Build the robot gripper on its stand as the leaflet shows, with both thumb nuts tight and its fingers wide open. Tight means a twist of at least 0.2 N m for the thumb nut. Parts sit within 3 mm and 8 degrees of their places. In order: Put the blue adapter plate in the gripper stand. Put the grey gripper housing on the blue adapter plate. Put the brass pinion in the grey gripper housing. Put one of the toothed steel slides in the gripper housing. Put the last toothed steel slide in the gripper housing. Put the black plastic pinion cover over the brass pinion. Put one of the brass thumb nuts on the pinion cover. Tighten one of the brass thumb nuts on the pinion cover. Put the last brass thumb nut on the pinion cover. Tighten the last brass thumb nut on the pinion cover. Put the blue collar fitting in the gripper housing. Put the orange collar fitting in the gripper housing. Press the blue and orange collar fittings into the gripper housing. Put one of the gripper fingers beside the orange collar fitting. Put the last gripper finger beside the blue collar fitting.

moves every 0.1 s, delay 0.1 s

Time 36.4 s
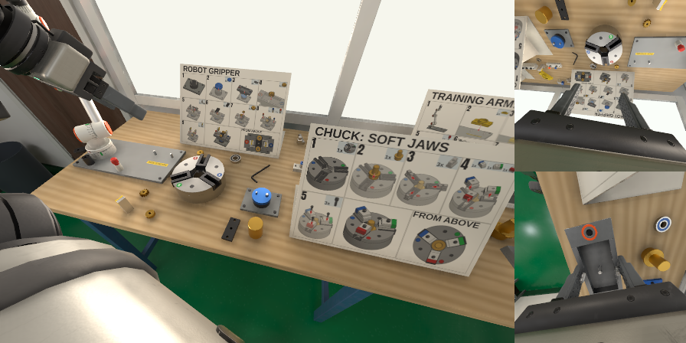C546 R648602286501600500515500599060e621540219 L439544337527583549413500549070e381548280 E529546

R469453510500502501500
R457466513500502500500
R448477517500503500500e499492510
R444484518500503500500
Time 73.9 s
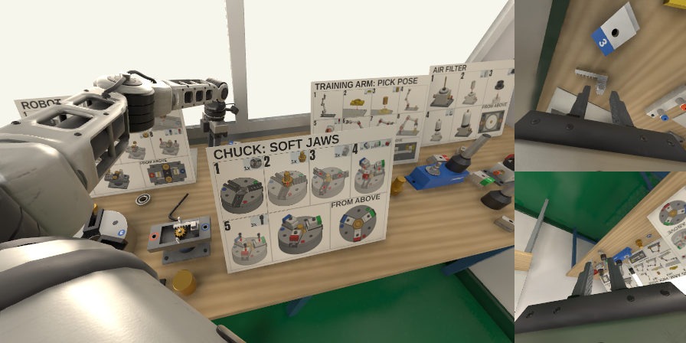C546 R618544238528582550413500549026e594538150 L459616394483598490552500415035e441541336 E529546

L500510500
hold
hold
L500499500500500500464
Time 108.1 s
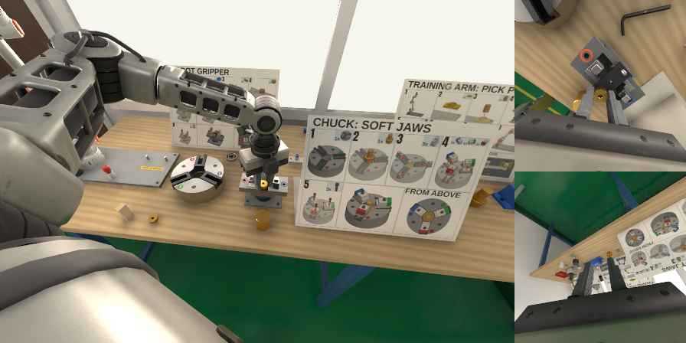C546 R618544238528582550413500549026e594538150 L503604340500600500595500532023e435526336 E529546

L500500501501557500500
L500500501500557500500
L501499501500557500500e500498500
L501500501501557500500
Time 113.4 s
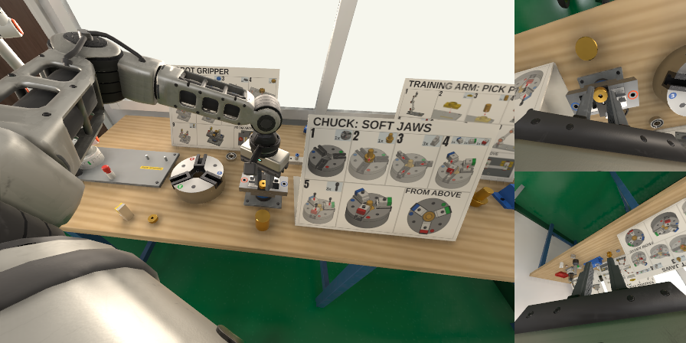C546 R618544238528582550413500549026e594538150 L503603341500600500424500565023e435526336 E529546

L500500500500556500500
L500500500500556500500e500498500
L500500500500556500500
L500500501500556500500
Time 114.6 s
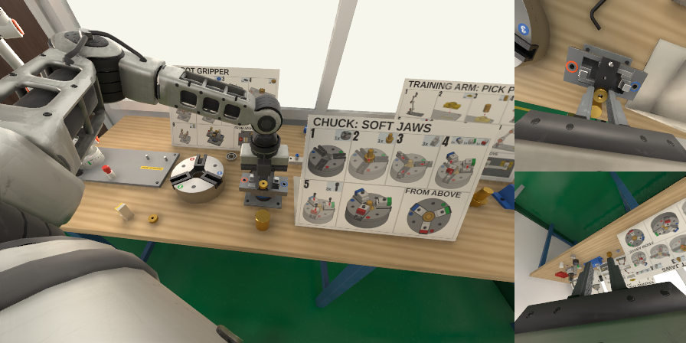C546 R618544238528582550413500549026e594538150 L503604341500600500599500484023e435526336 E529546

L500500501500556500500
L500500501500552500500e501499500
L501500501500532500500
L501500501500511500500
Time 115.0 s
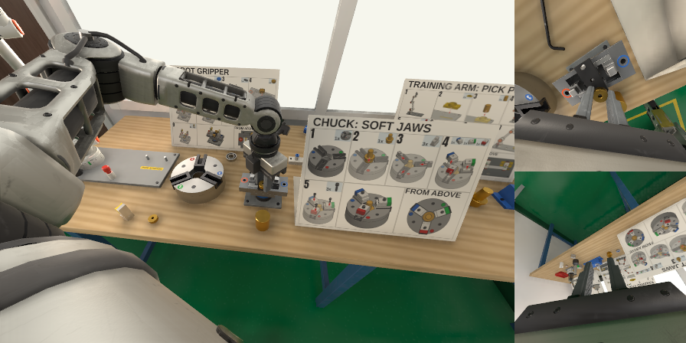C546 R618544238528582550413500549026e594538150 L503604341500600500555500416023e435526336 E529546

hold
hold
L500500501500476500510
L500500501500452500507
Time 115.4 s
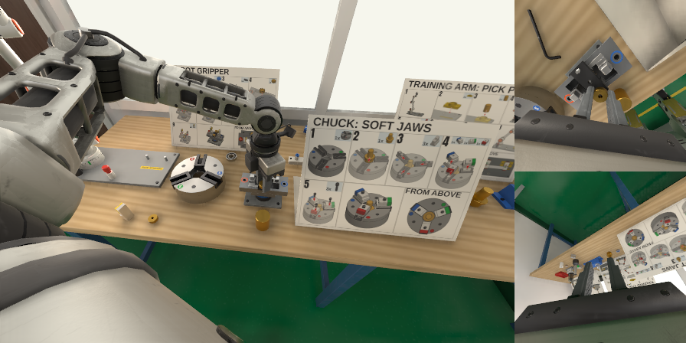C546 R618544238528582550413500549026e594538150 L503603341500600500546500411023e435525336 E529546

L500500500500444500500e501498500
L500500499500444500500
L500500499500444500500
L500501500500444500500e500499500
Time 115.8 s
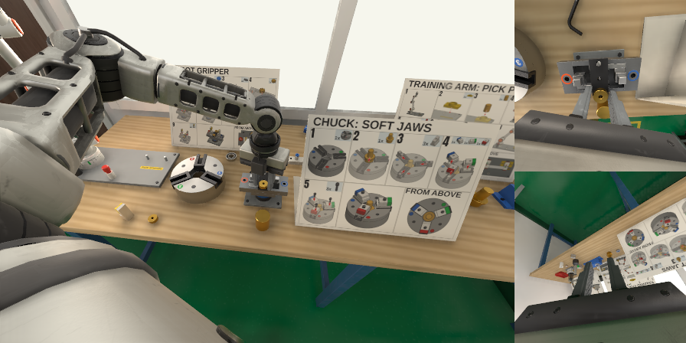C546 R618544238528582550413500549026e594538150 L504603341500600500595500470030e435525336 E529546

L500500500500444500500
L500500500500444501500
L500500500500444501500
L501500500500444500500e500497500
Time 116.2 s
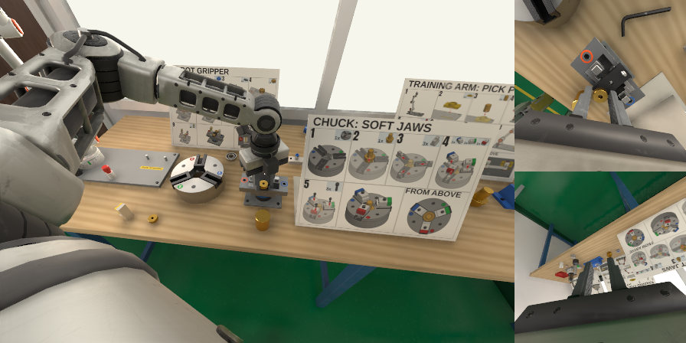C546 R618544238528582550413500549026e594538150 L503604341500600500585500553030e435526336 E529546

L500500500500444500500
L500500500500444500500
L500500500500443500500
L500500500500444500500e500499500
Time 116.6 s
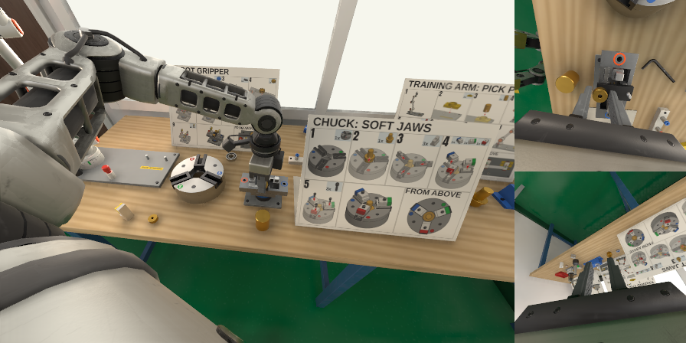C546 R618544238528582550413500549026e594538150 L503604341500600500515500599030e435526336 E529546

L500500500500444500500
L500500500500444500500
L500500500500444500500e501498500
L500500500500444500500
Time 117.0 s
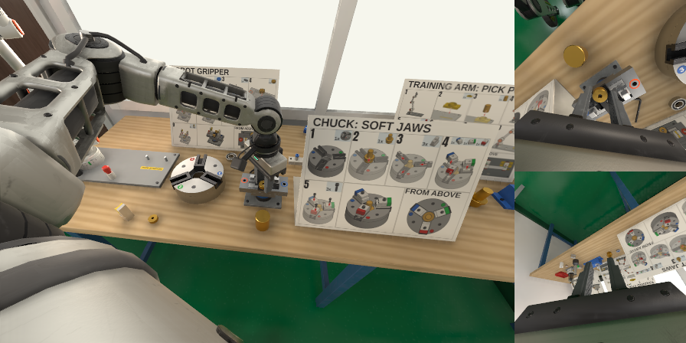C546 R618544238528582550413500549026e594538150 L503604341500600500435500576030e435526336 E529546

L500500500500444500500
L499500500500444500500
L500500500500444500500e500499500
L500500500500444500500
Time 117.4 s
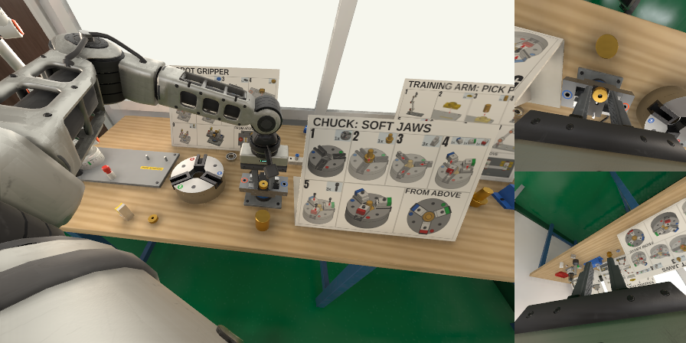C546 R618544238528582550413500549026e594538150 L503604341500600500400500500030e435526336 E529546

L500500500500444500500
L500500500500444500500e501498500
L500500500500444500500
L500500500500448500500
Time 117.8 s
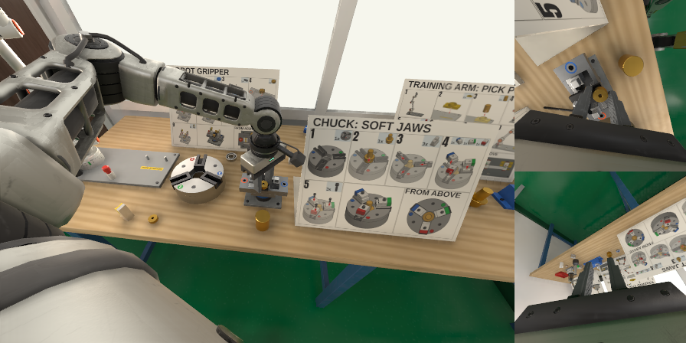C546 R618544238528582550413500549026e594538150 L503604341500600500435500424030e435526336 E529546

L500500500500468500500
L500500500500489500500
hold
hold
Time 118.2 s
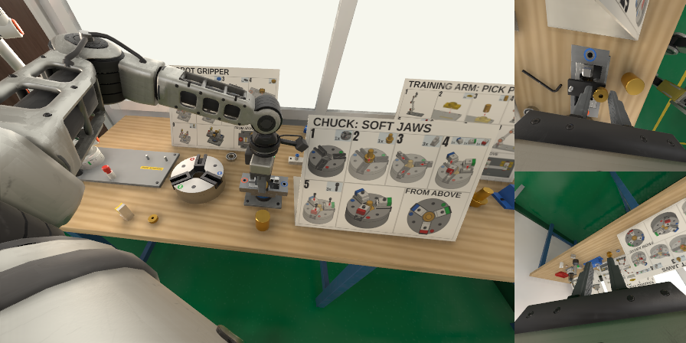C546 R618544238528582550413500549026e594538150 L503604341500600500480500402030e435526336 E529546

L500500500500524500469
L500500500500548500500e501498500
L500500500501555500500
L500500500500556500500
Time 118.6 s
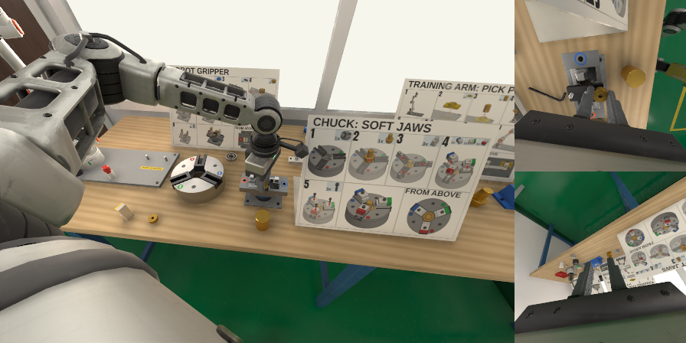C546 R618544238528582550413500549026e594538150 L503604341500600500447500415023e435526336 E529546

L500500500500556500500e501499500
L500500500500556500500
L500500500500557500500
L500500500500556500500e500499500
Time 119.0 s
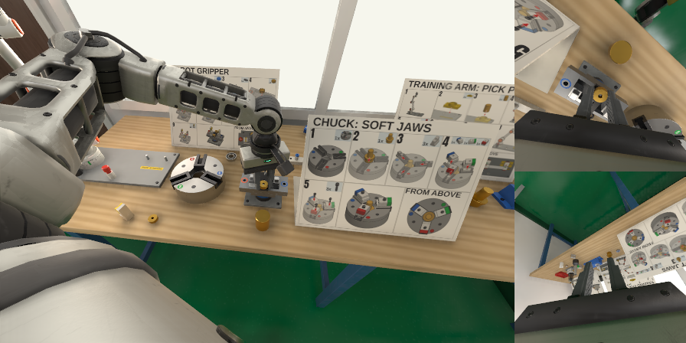C546 R618544238528582550413500549026e594538150 L503604341500600500401500485023e435526336 E529546

L500500500500556500500
L500500500500556500500
L500500500500556500500e501498500
L500500500500556500500
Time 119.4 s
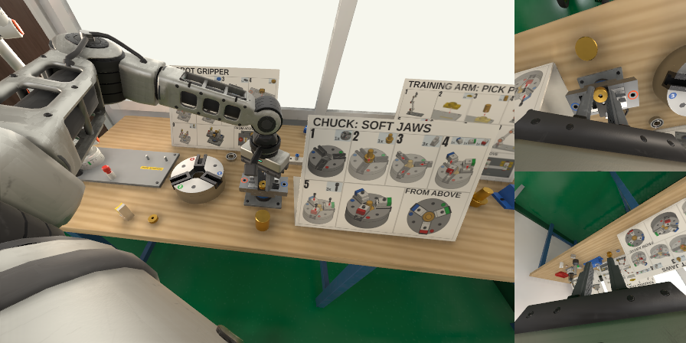C546 R618544238528582550413500549026e594538150 L504604341500600500424500565023e435526336 E529546

L500500500500556500500
L499500500500556500500
L499500500500557500500e502497500
L500500500500557500500
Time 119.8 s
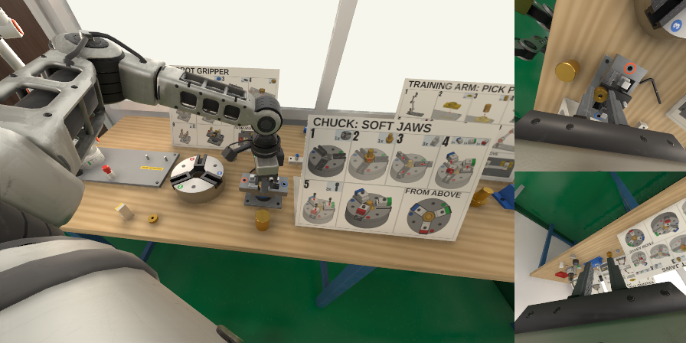C546 R618544238528582550413500549026e594538150 L503604341500600500500500600023e435526336 E529546

L500500501500556501500
L500500501500556500500
L500500501500556500500e501499500
L500500501500556500500
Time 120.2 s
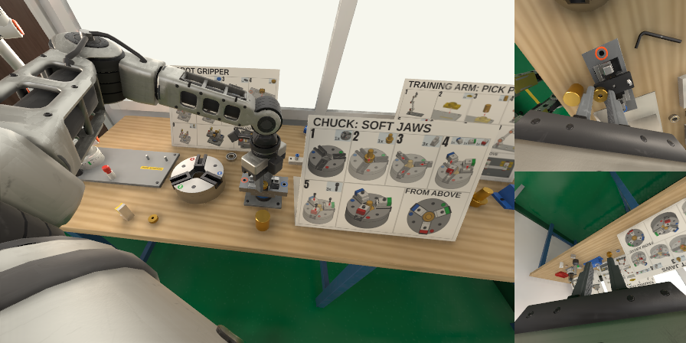C546 R618544238528582550413500549026e594538150 L504604341500600500576500565023e435526336 E529546

L500500501500556500500
L500500501500556500500e500498500
L500500501500556500500
L500500501500556500500
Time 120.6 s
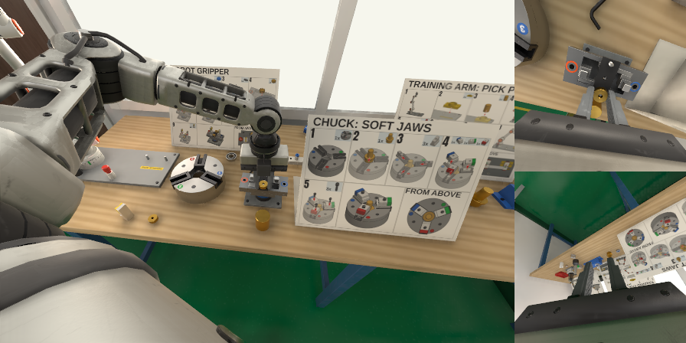C546 R618544238528582550413500549026e594538150 L503604340500600500599500484023e435526336 E529546

L500500501500556500500e500499500
L500500501501552500500
L501500501501532500500
L501500501500511500500
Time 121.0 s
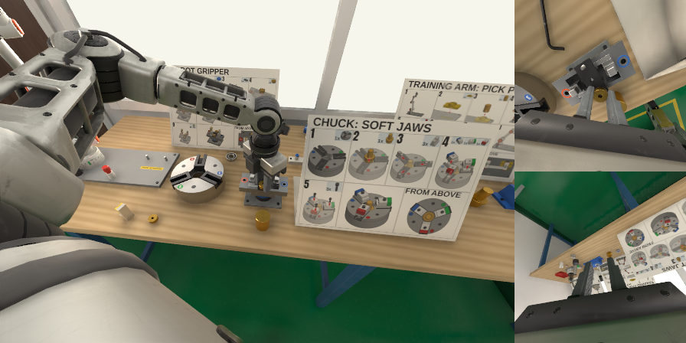C546 R618544238528582550413500549026e594538150 L503604341500600500555500416023e435526336 E529546

hold
hold
L501500501501476500510
L501500501501451500508e500497500
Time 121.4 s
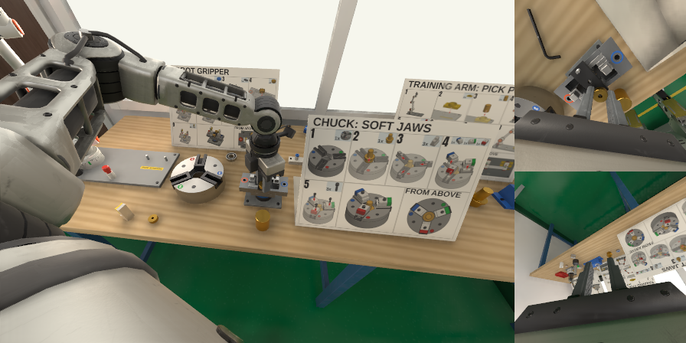C546 R618544238528582550413500549026e594538150 L503604341500600500546500411023e435526336 E529546

L500501500500443500500
L500500499500443500500
L499500499500443500500e500500500
L500500500500443500500
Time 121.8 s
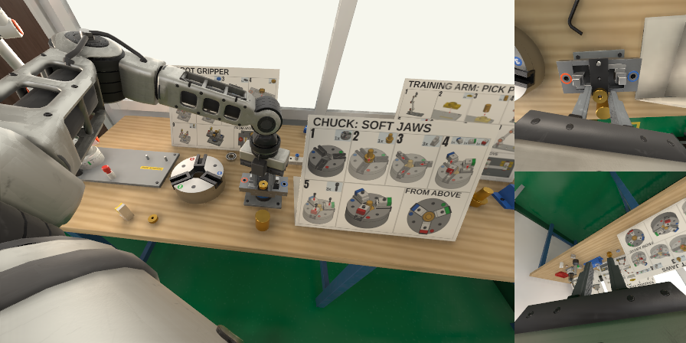C546 R618544238528582550413500549026e594538150 L504604341500600500596500471031e435526336 E529546

L500500500500443500500
L500500500500443500500e501499500
L500500500500443500500
L500500500500443500500
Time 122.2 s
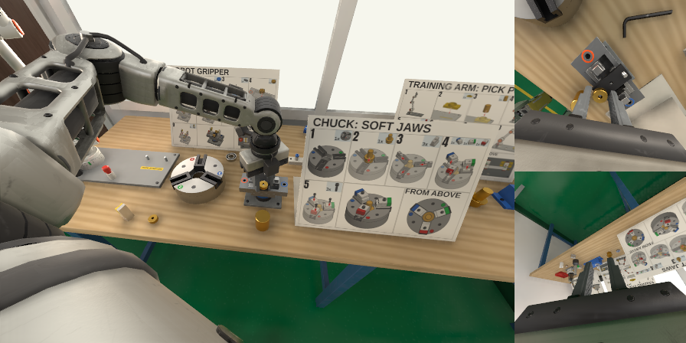C546 R618544238528582550413500549026e594538150 L503604341500600500583500555031e435526336 E529546

L500500500500442500500e500499500
L500500500500442500500
L500500500500443500500
L500500500500443500500e500499500
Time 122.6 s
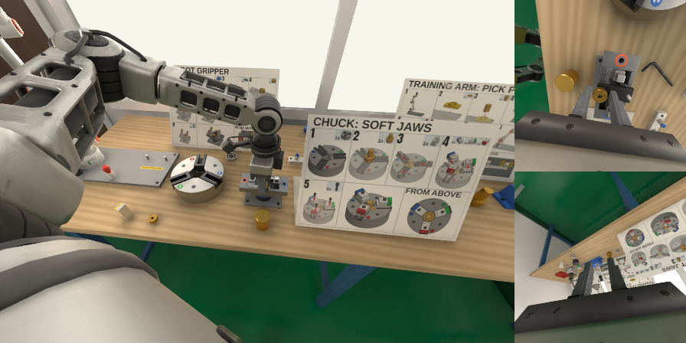C546 R618544238528582550413500549026e594538150 L504604341500600500510500599031e435526336 E529546

L500500500500443500500
L500500500500443500500
L500500500500443500500e500500500
L500500500500443500500
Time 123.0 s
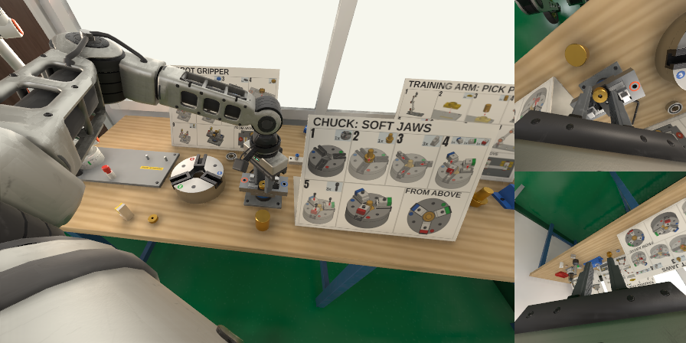C546 R618544238528582550413500549026e594538150 L503604341500600500430500571031e435526336 E529546

L500500500500443500500
L500500500500443500500e501498500
L500500500501443500500
L500500500501443500500
